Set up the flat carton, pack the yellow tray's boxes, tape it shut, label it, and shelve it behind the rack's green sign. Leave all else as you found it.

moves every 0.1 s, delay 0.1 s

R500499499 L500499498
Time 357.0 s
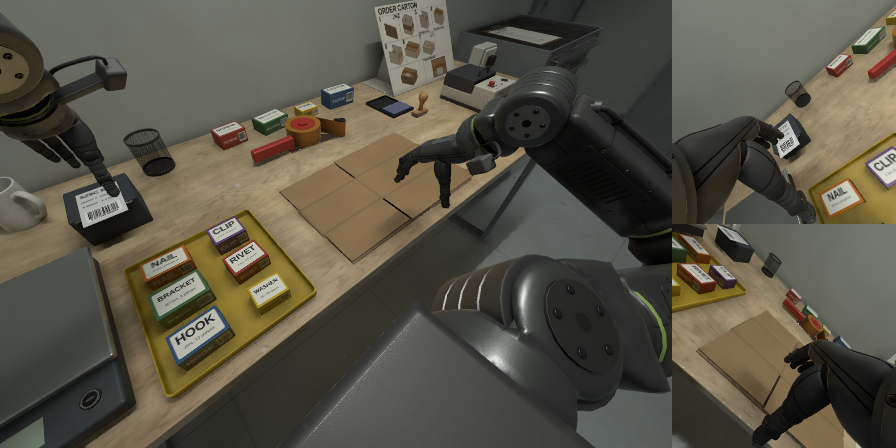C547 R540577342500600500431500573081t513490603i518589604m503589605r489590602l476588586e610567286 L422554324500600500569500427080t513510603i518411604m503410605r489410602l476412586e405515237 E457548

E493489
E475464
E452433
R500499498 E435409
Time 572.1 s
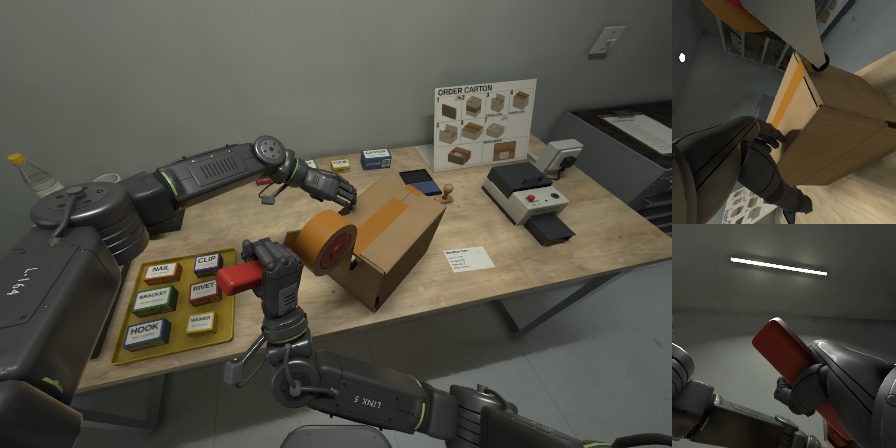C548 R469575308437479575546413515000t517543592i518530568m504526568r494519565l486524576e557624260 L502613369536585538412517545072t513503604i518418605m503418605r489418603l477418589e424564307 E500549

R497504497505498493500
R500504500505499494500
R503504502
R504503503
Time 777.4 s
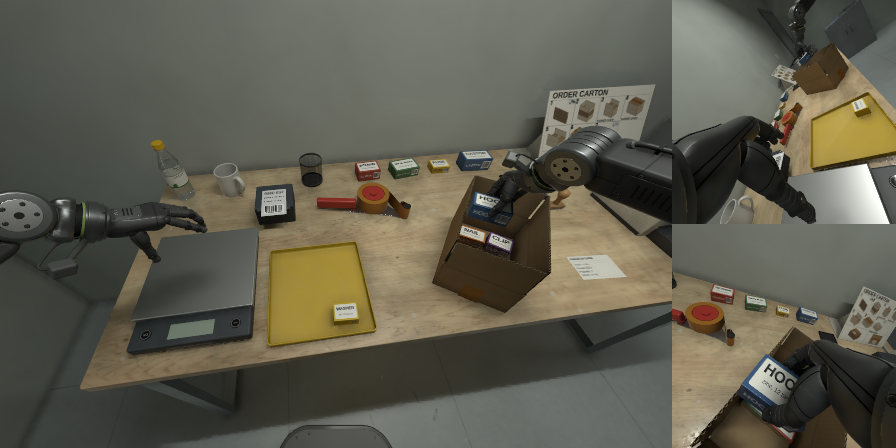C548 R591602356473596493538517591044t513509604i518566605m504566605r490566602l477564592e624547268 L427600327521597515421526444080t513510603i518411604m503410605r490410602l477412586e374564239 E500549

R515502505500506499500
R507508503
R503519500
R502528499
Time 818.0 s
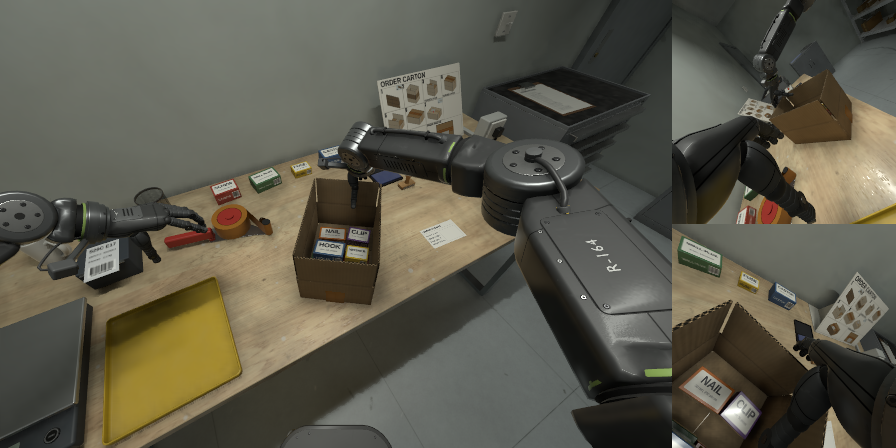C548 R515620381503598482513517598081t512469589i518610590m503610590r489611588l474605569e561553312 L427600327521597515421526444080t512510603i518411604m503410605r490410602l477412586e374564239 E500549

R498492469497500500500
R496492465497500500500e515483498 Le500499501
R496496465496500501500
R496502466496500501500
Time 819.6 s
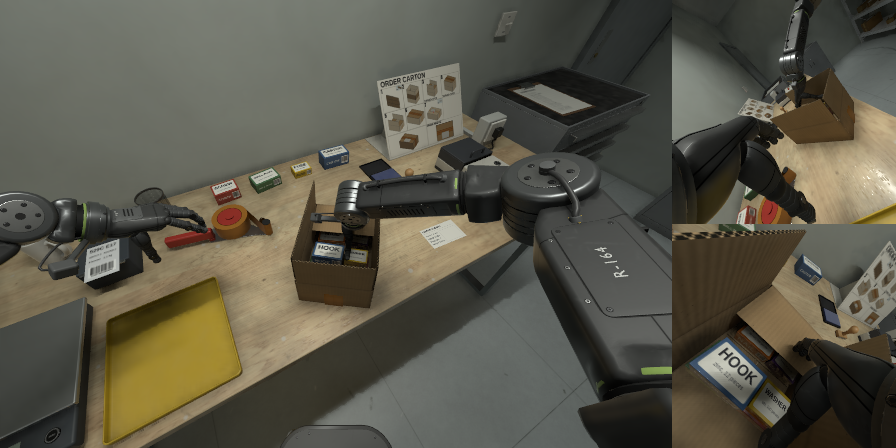C548 R511639355502597474513525596081t512469589i518609591m503611591r489611588l474605569e568558311 L427601327521597515421526444080t513510603i518411604m503410605r490410602l477412586e374564239 E500549

R502512502498500500500
hold
hold
hold
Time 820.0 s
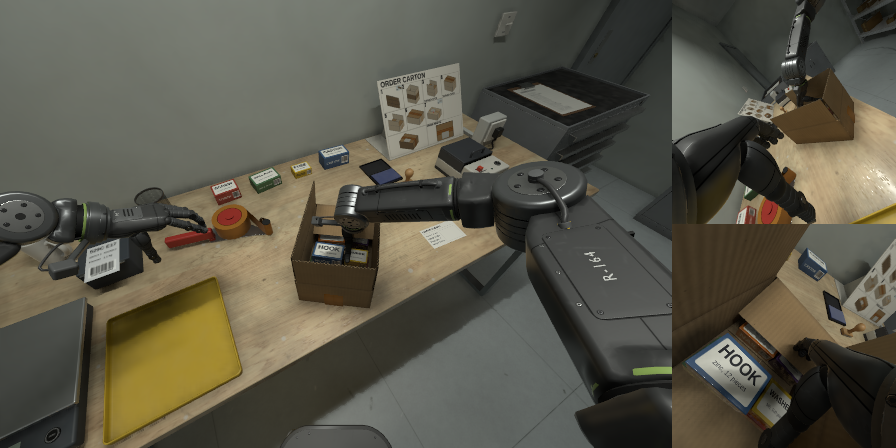C548 R511642356502596473513527595081t512469589i518610590m503609592r489611588l474605569e567560311 L427601327521597515421526444080t512510603i518411604m503410605r490410602l477412586e374564239 E500549

hold
Rm500500501
Rm501500500
hold
Rm500500499
Rm500501500
Rm500501500
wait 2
Rm500502500
Rm500502499
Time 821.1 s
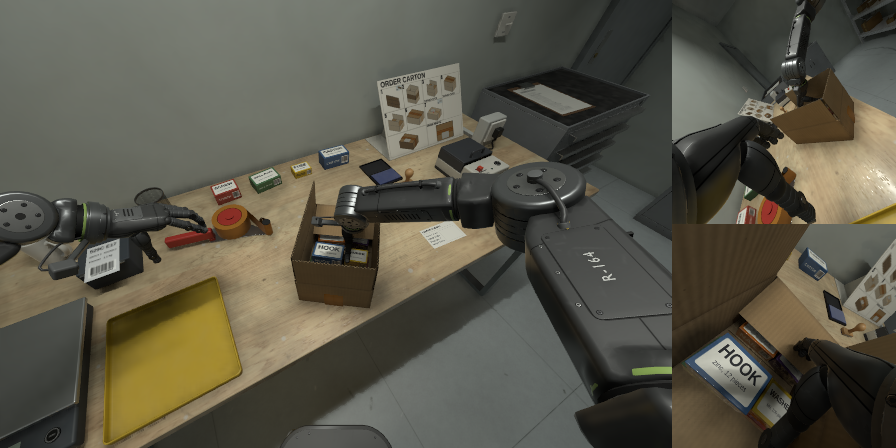C548 R511642356502596473513527595081t512469589i518610590m504609591r489611588l474605569e567560311 L427601327521597515421526444080t513510603i518411604m503410605r490410602l477412586e374564239 E500549

hold
hold
Rm500503499
hold
hold
hold
Rm500503498
hold
hold
Rm499504498
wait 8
R502494500m500504498
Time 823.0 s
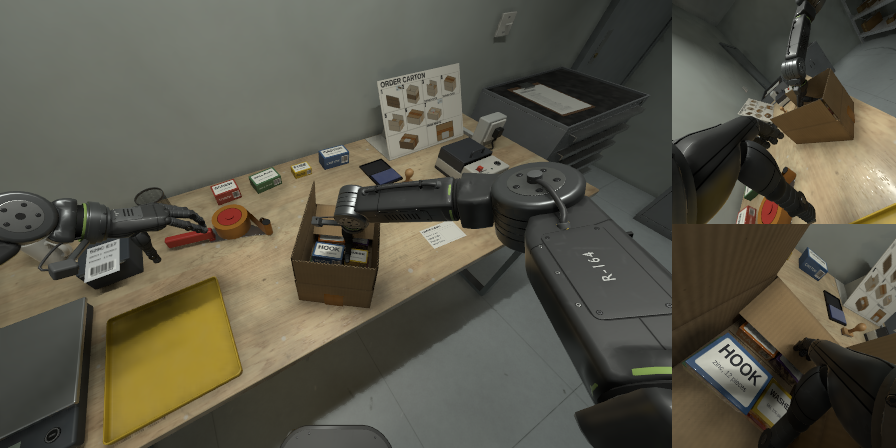C548 R511642356502596473513527595081t512469589i518610590m503611591r489611588l474605569e567560311 L427601327521597515421526444080t513510603i518411604m503410605r490410602l477412586e374564239 E500549

R502487501501500500500
R502478502503500500500
R502471501504500500500m500502499
R502464501505500500500
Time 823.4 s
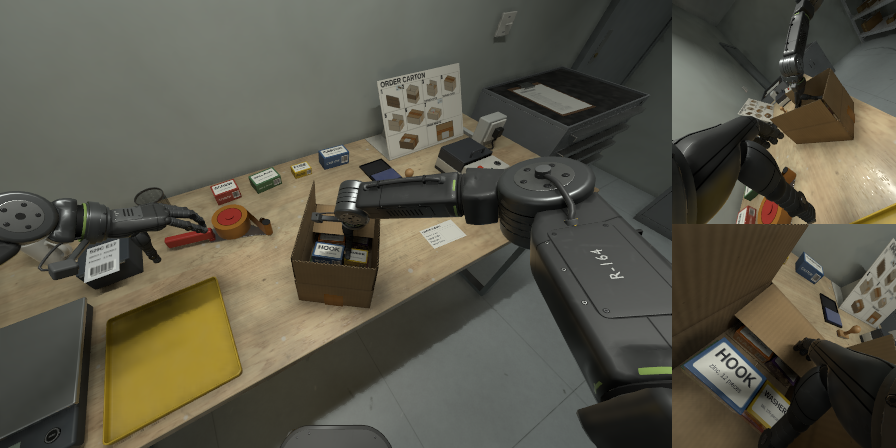C548 R511636357502597475513524596081t512469589i518610590m503613589r489611588l474605569e569557311 L427601327521597515421526444080t513510603i518411604m503410605r490410602l477412586e374564239 E500549

R502458500506500499500m500500501
R500449498507499499500m500498501
R499442497507499499500e508464497
R498438496508499499500m500497501e504455496
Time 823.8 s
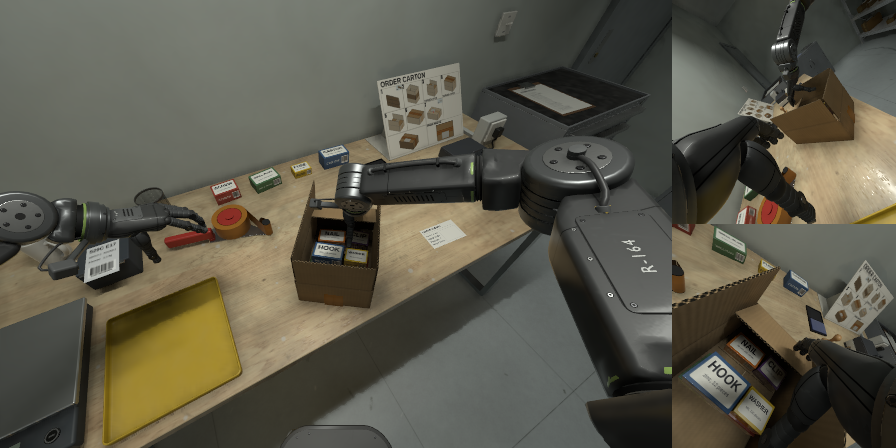C548 R511621357503599483513516598081t512469589i518610590m503612590r489611588l474605569e573548310 L427601327521597515421526444080t512510603i518411604m503410605r490410602l477412586e374564239 E500549

R499442494508500499500e502453494
R499456490509500499500
R499472484509500499500e499469494
R497486470509499499500e496471494
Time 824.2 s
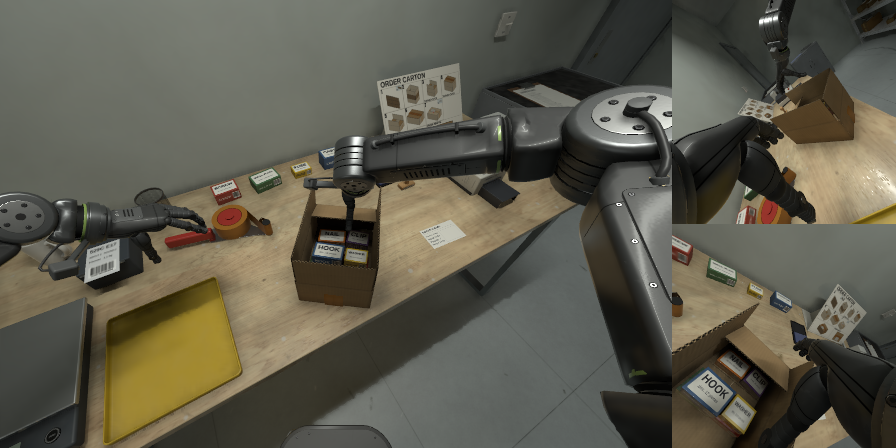C548 R511605355504600493513506599081t512469589i518610590m503611591r489611588l474605569e574535308 L427601327521597515421526444080t513510603i518411604m503410605r490410602l477412586e374564239 E500549

R494494454509499498500e487464493
R493499441509499498500e478460491
R493502437509500498500e474467493
R496505450508500499500
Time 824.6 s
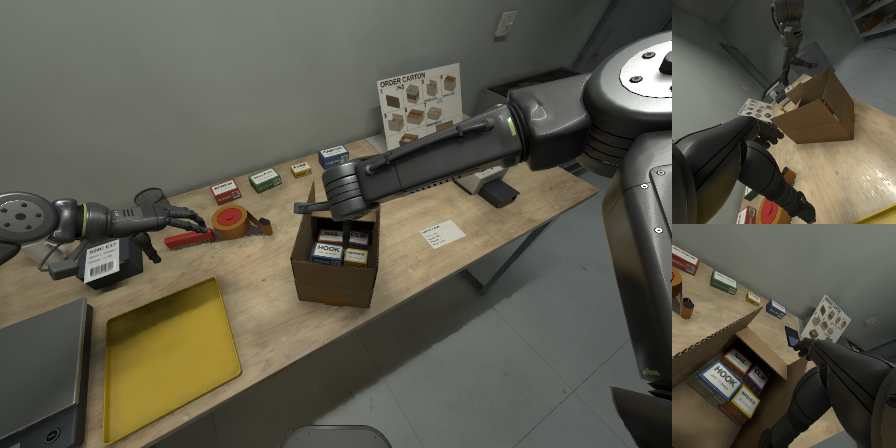C548 R508604339506600505512495599081t512469589i518610590m503611591r489611588l474605569e568523305 L427601327521597515421526444080t512510603i518411604m503410605r490410602l477412586e374564239 E500549

R499509467506500499500
R501517484
R503526494
R503535498e490523510
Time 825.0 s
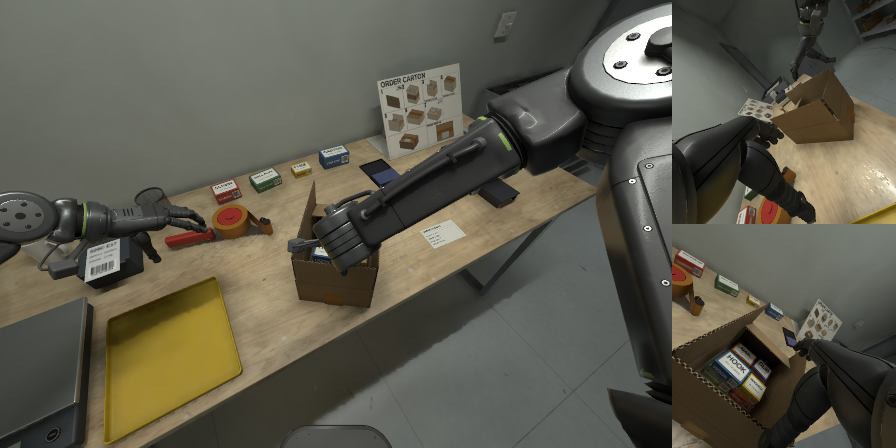C548 R508609331506599510512489599081t512469589i518610590m503610591r489611588l474605569e565524307 L427600327521597515421526444080t512510603i518411604m503410605r490410602l477412586e374563240 E500549

R502540500
R501537499
R501529499
R501517499
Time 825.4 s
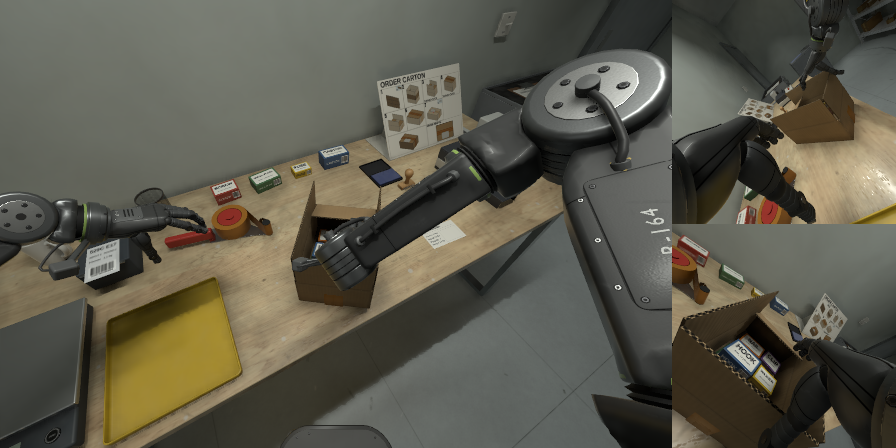C548 R508621332507599510512489599081t512469589i518610590m503610591r489611588l474605569e562532310 L427601327521597515421526444080t513510603i518411604m503410605r490410602l477412586e374564239 E500549

hold
R501503498
hold
hold
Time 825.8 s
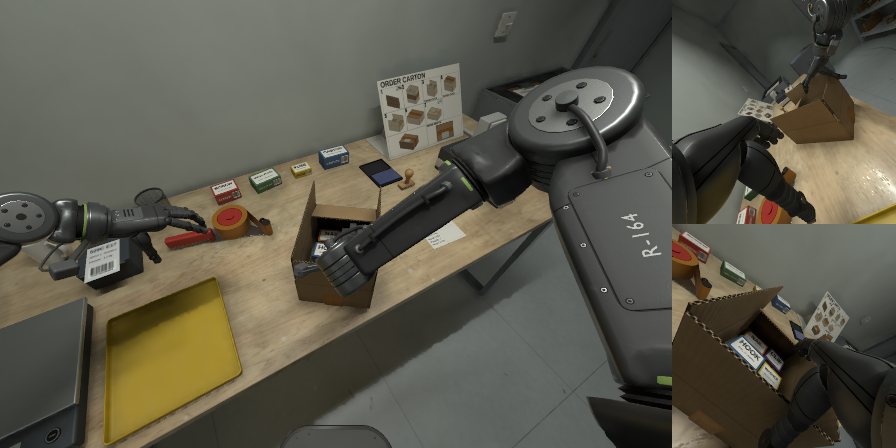C548 R508623331506599510512489599081t512469589i518610590m503610591r489611588l474605569e561534310 L427601327521597515421526444080t512510603i518411604m503410605r490410602l477412586e374564239 E500549

hold
hold
R502499499
hold
R503499499
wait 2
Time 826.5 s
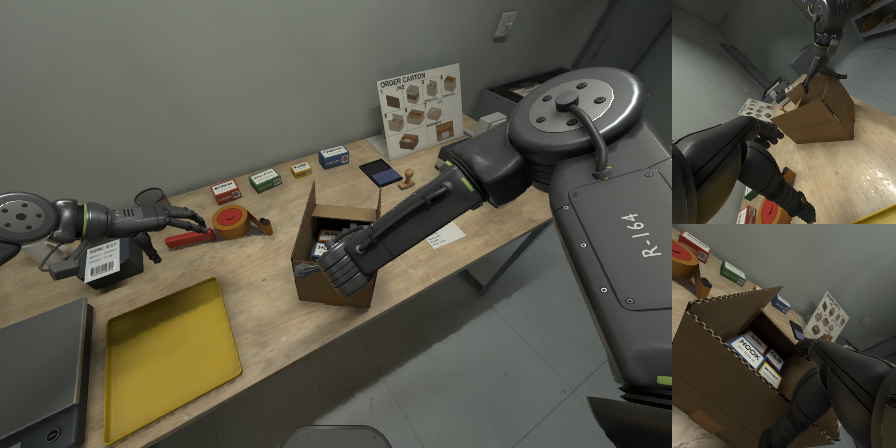C548 R508623331506599510512489599081t512469589i518610590m503610591r489611588l474605569e562534310 L427601327521597515421526444080t512510603i518411604m503410605r490410602l477412586e374564239 E500549

R501500499
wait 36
R501499500
R502496503501500500500e498495499
R503493508503500500500
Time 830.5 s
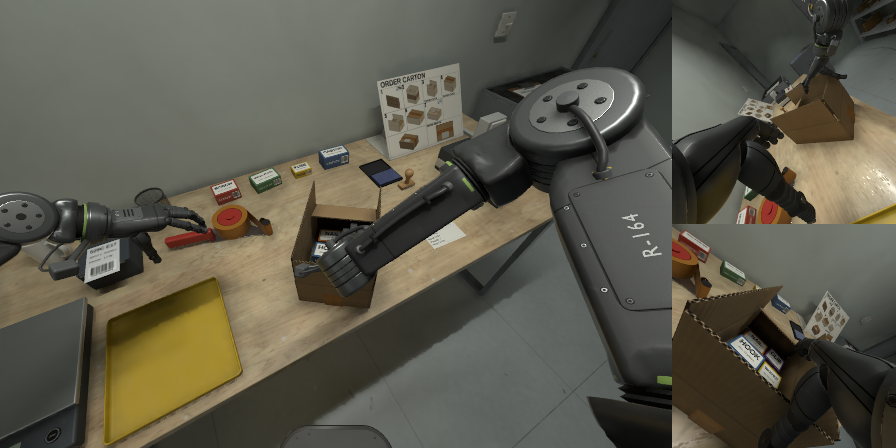C548 R509623332506599510512489599081t512469589i518610590m503610591r489611588l474605569e561534310 L427601327521597515421526444080t512510603i518411604m503410605r490410602l477412586e374564239 E500549

R503491515504500500500
R504492521504500500500
R504493526504500499500
R505495528504500499500
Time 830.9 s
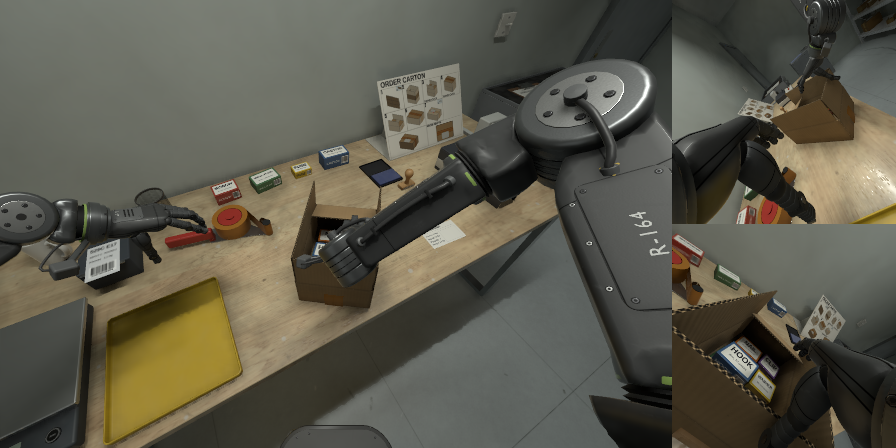C548 R509621338507599514511485598081t513469589i518610590m503610591r489611588l474605569e562533310 L427601327521597515421526444080t513510603i518411604m503410605r490410602l477412586e374564239 E500549

R505499528504500500500
R505503528504500500500
R505507526504500500500e507518503
R505511525e510525503
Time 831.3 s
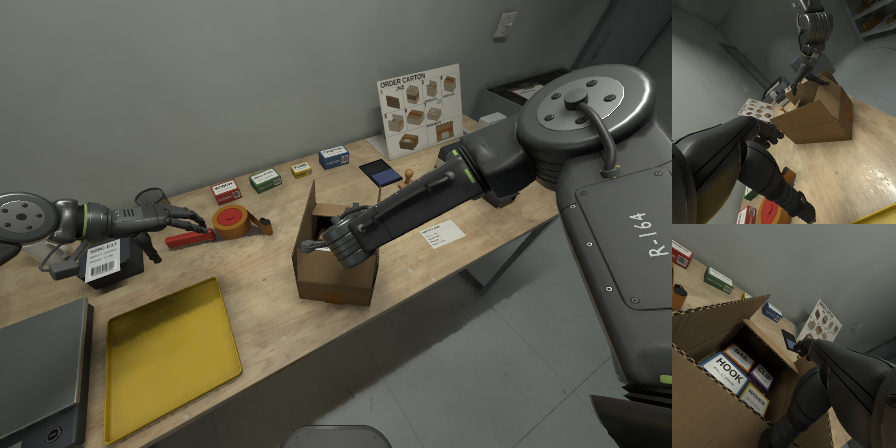C548 R510621348507598518511481598081t513469589i518610590m503610591r489611588l474605569e564535310 L427601327521597515421526444080t513510603i518411604m503410605r490410602l477412586e374564240 E500549

R505515524e512531503
R505518523500500500500
R504520518498500501500t500500499
R503521513496500501500
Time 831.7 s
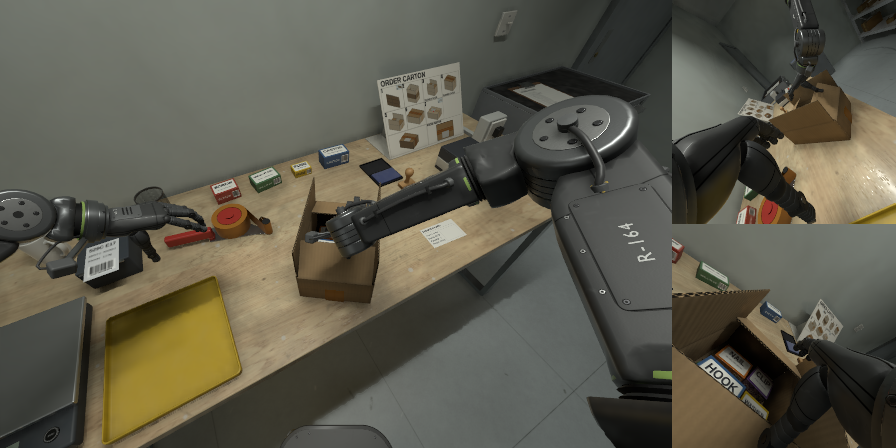C548 R512625355508598518511481598081t513469589i518610590m503610591r489611588l474605569e566542311 L427600327521597515421526444080t513510603i518411604m503410605r490410602l477412586e374563240 E500549

R503522508494500501500e501520502
R502523504492500501500e504524501
R502522501492500502500
R502522499492500502500t500501501
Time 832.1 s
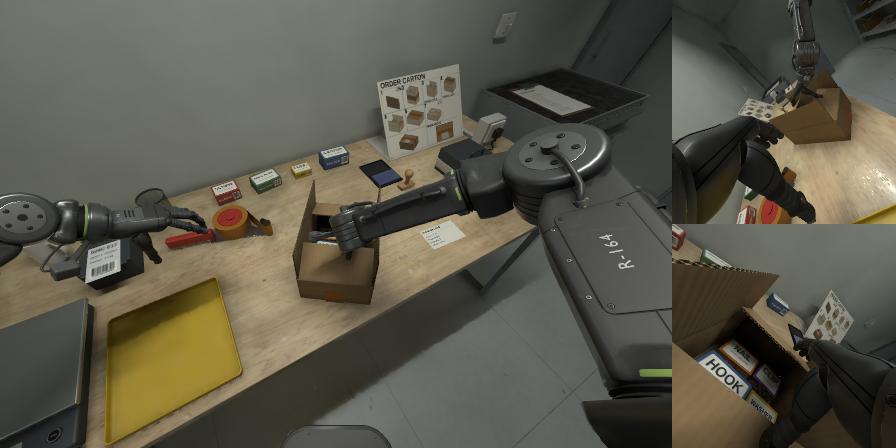C548 R512634357507599509512490599081t513469588i518610590m503610591r489611588l474605569e567550311 L427602327521597515421526444080t513510603i518411604m503410605r490410602l477412586e374564239 E500549

R502519498493500501500
R501516498494500501500
R501513498496500501500
R501510498497500501500
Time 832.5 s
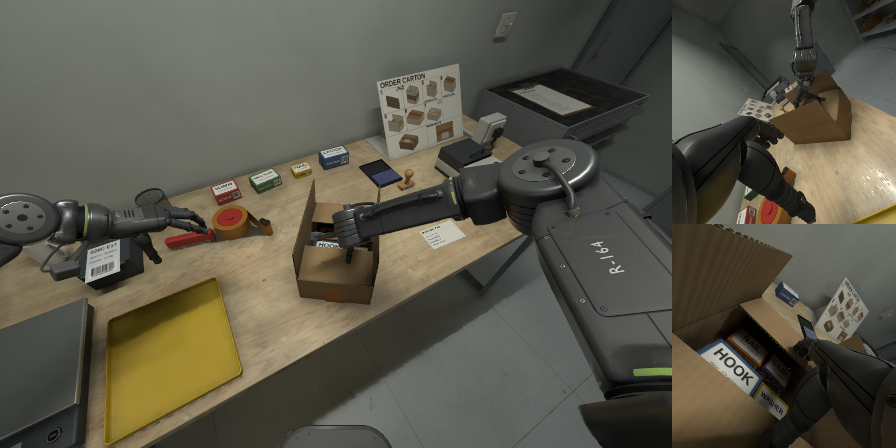C548 R512639357505600501512499599081t513469588i518610590m503611591r489611588l474605569e567554311 L427601327521597515421526444080t513510603i518411604m503410605r490410602l477412586e374564239 E500549

R501507498
hold
hold
hold
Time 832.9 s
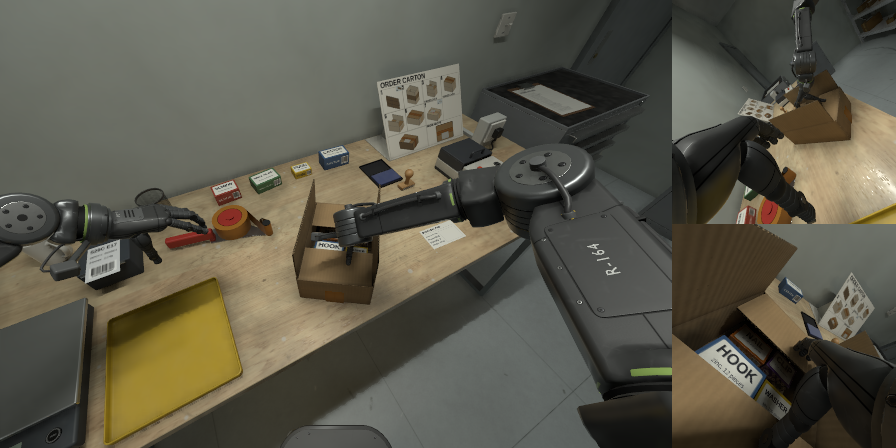C548 R512640357505600499512500599081t513469588i518610590m503611591r489611588l474605569e567555311 L427601327521597515421526444080t512510603i518411604m503410605r490410602l477412586e374564239 E500549

Rt500500502
Rm501500501
hold
Rt498501501
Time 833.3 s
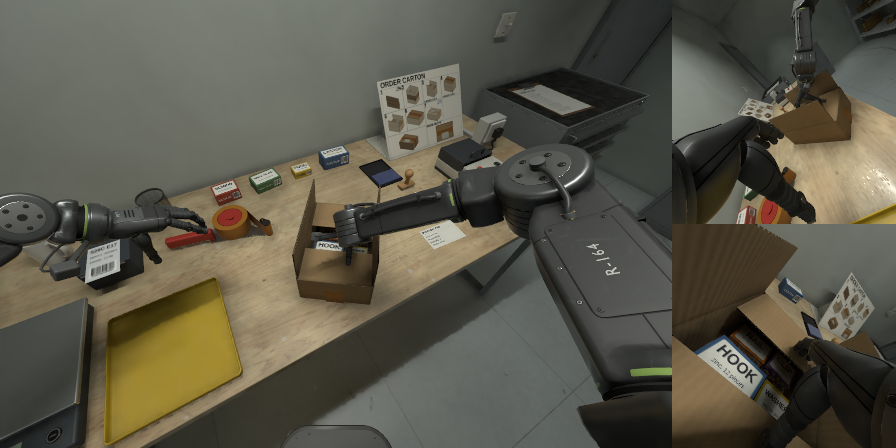C548 R512640357505600499512500599081t513469590i518610590m503611591r489611588l474605569e567555311 L427601327521597515421526444080t513510603i518411604m503410605r490410602l477412586e374564239 E500549

Rt499501500
hold
Rt497500499
Rt499500499
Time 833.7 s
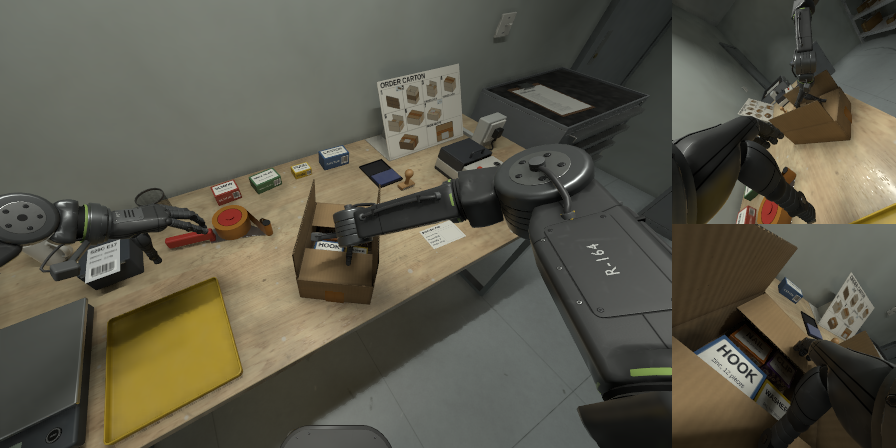C548 R512640357505600499512500599081t512469589i518610590m503611591r489611588l474605569e567555311 L427601327521597515421526444080t512510603i518411604m503410605r490410602l477412586e374564239 E500549

hold
Rm501499500
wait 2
Rt500500501
hold
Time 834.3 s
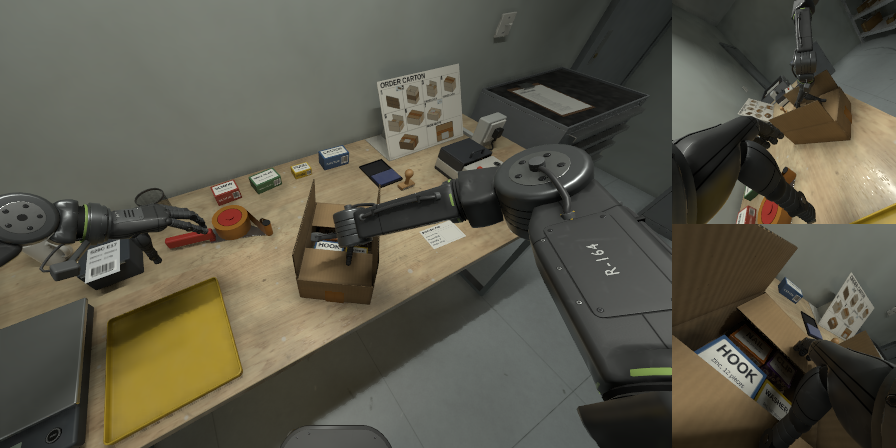C548 R512640357505600499512500599081t512469588i518610590m504611590r489611588l474605569e567555311 L427601327521597515421526444080t512510603i518411604m503410605r490410602l477412586e374564239 E500549

hold
Rt500501501
Rm500499501
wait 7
Rm500498501
hold
hold
hold
hold
hold
Rt501500500
hold
hold
hold
hold
hold
hold
Rm500498501 L506500506500501500500e501505510
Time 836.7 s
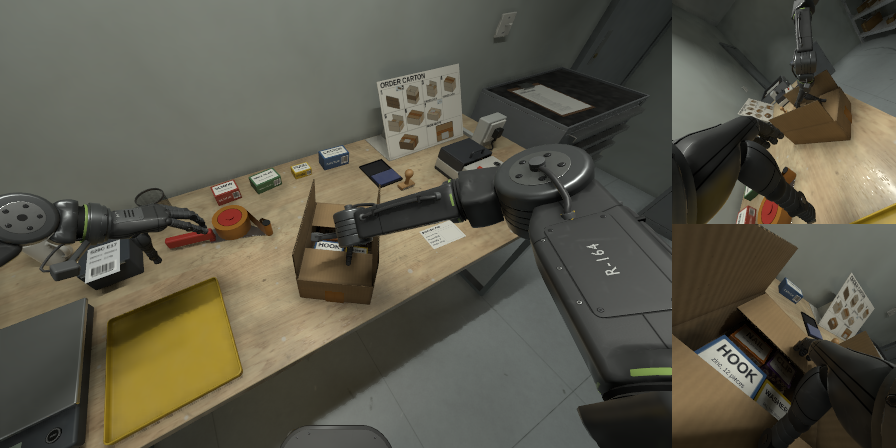C548 R512640357505600499512500599081t513469589i518610590m503611591r489611588l474605569e567555311 L427601327521597515421526444080t512510603i518411604m503410605r490410602l477412586e374564239 E500549

R501502497 L511501513500502500500
R501503498t500500501 L517501521500503500500
R501503498 L526503532500505500500
R501504498 L536505543501508500500
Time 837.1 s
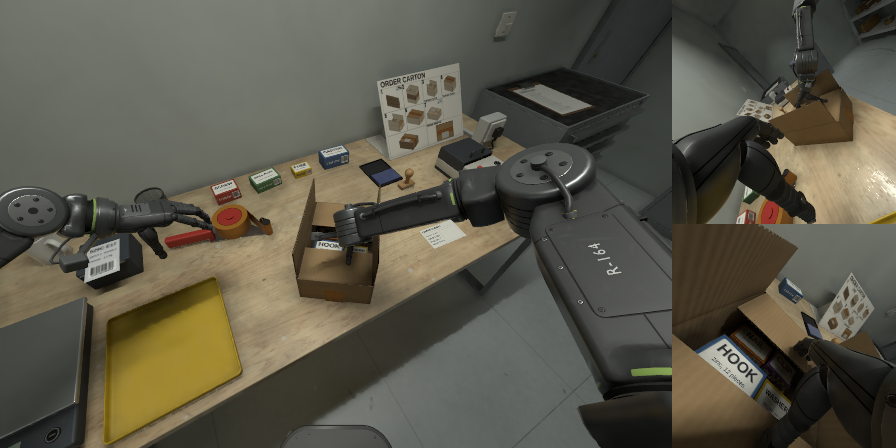C548 R512640357505600499512500599081t513469589i518610590m503611591r489611588l474605569e567554311 L430601332522597514420526446080t513510603i518411604m503410605r490410602l477412586e377572247 E500549

R501504497t499501500 L543508549501510500500
Rt498501500 L545510550501510501500
L542512546501510501500
Rt500501501 L538514541501510501500
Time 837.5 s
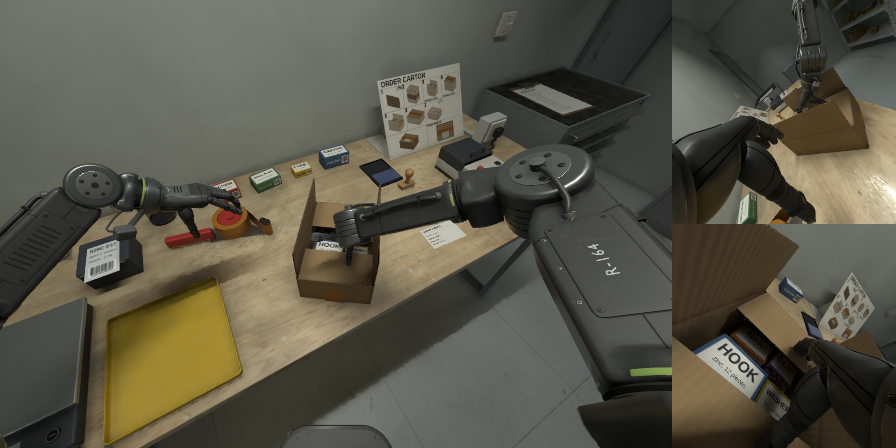C548 R512640357505600499512500599081t512469589i518610590m503611591r489611588l474605569e567555311 L443605347523597511415526455080t513510603i518411604m503410605r490410602l477412586e390586268 E500549

L533516536501510500500
L531517532501510500500e535504540
L528517527501510500500
L525517522501510500500e527496530
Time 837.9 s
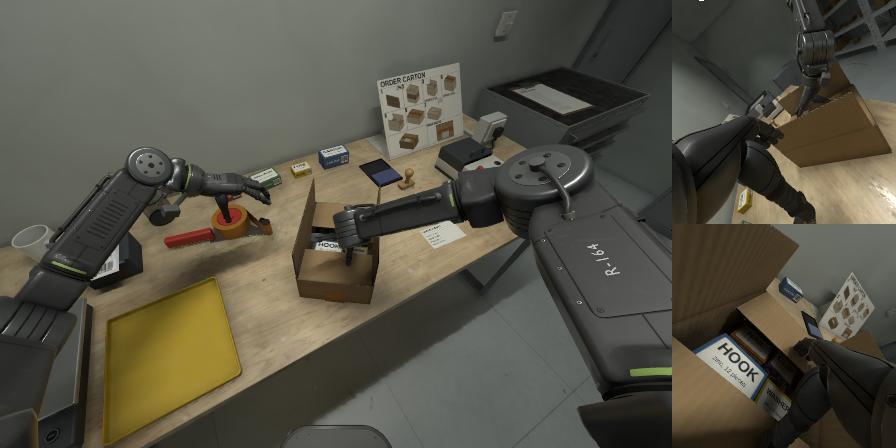C548 R512640357505600499512500599081t513469589i518610590m504611591r489611588l474605569e567555311 L453610359525597508410526465080t513510603i518411604m503410605r490410602l477412586e402588282 E500549

Rm499498502 L523518517501509500500e524494525
L521520513501509500500
L518524507
L516527501501504500500
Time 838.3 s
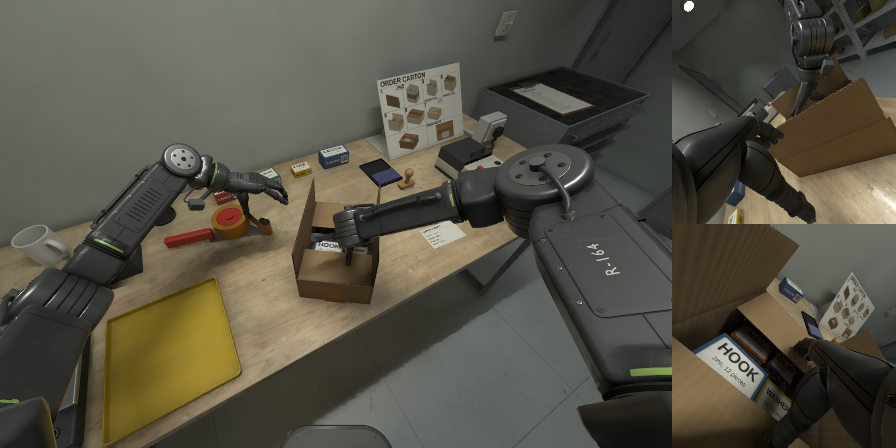C548 R512640357505600499512500599081t513469589i518610590m503611591r489611588l474605569e567555311 L461616365525597506407526476080t513510603i518411604m503410605r490410602l477412586e409587289 E500549

L516521497
Rm499498501 L518511496
L521501496
L523496497
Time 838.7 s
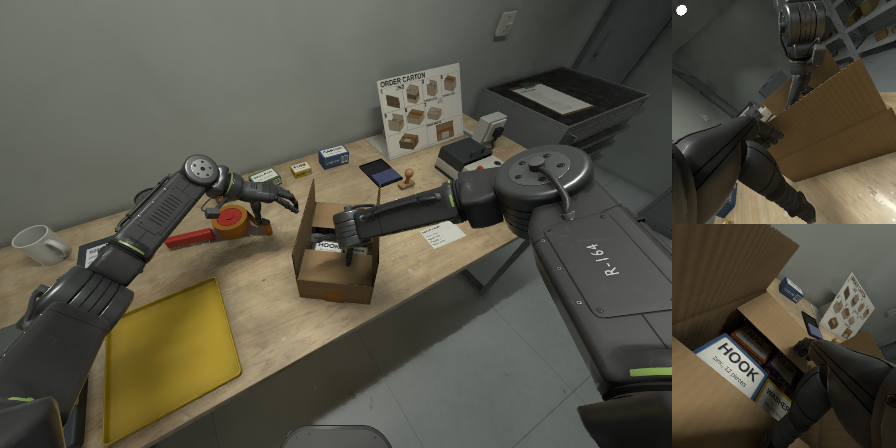C548 R512641357505600499512500599081t513469589i518610590m503610591r489611588l474605569e567555311 L466623365526596506406526478080t513510603i518411604m503410605r490410602l477412586e412590289 E500549

Rm500499500 L525496497
L526498496
L527502495
L527505495i501495498
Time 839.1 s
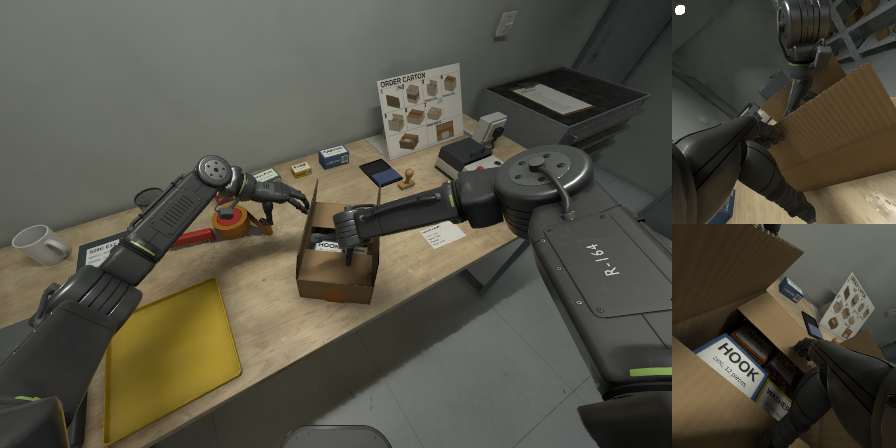C548 R512641357505600499512500599081t512469589i518610590m503610591r489611588l474605569e567555311 L474622365526596506406526478080t513510603i517416606m503410605r490410602l477412586e415591290 E500549

L527509495i501492498
Rt501500500 L526513496i502490497
Rm501499501 L524516496500500501500i502489496
L522519495i503489496
